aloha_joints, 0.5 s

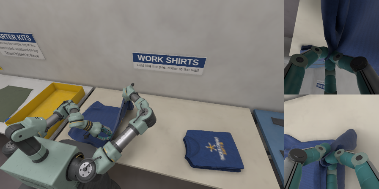R joints 108 37 -111 86 -102 50 -17, 690 -163 219, 56 33 -76, -39 -71 -59, 8, tips 0 -11 148, -7 1 137, -16 9 148. L joints 82 -1 -71 133 -156 112 150, 314 -167 220, 27 -58 -77, 55 74 -37, 0, tips 0 3 147, 12 -6 149, -5 -6 148. Torso joints 323. Base. Camera -148 -550 1045, 72 22 -66, 25 -97 -4
[1.434, -0.015, -1.240, 2.316, -2.727, 1.954, 2.617, 0.00, 0.000, 0.003, 0.147, 0.012, -0.006, 0.149, -0.005, -0.006, 0.148, 1.888, 0.646, -1.930, 1.494, -1.778, 0.878, -0.291, 0.06, 0.000, -0.011, 0.148, -0.007, 0.001, 0.137, -0.016, 0.009, 0.148, 0.323, 0.000, 0.000, 0.000]

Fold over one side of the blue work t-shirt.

[1.259, -0.128, -1.375, 2.105, -2.843, 1.793, 2.585, 0.29, 0.000, -0.024, 0.127, -0.025, 0.015, 0.118, 0.027, 0.016, 0.116, 1.794, 0.699, -1.962, 1.375, -1.684, 0.918, -0.570, 0.00, 0.000, 0.000, 0.143, -0.007, -0.004, 0.136, -0.006, 0.003, 0.143, 0.323, 0.000, 0.000, 0.000]
